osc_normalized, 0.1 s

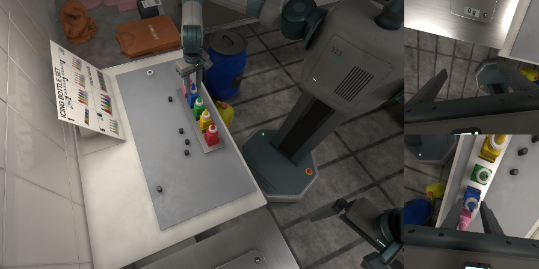R 396 -436 131, 0 0 -100, 99 -15 0, 43. L 551 262 297, 0 0 -100, 0 -100 0, 128. Base. Camera 826 55 876, -35 -35 -87, -73 69 2

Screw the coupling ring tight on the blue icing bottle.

[0.000, 0.000, 0.000, 0.000, -0.001, 0.334, 0.32, 0.000, 0.000, 0.000, 0.000, 0.000, 0.000, -1.00, 0.000, 0.000, 0.000]
